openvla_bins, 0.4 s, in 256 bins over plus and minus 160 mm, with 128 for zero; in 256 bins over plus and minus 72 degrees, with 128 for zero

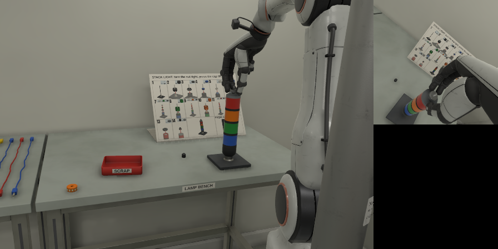R 163 -124 1114, -4 96 27, -40 -26 88, 29, tips 21 41 176, 34 92 178, 9 92 178, -14 56 90, -31 56 82. Camera 461, 4 -96 -28

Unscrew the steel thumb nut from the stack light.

127 128 128 126 170 141 55 128 128 128 128 128 128 128 128 128 128 128 131 128 128 129
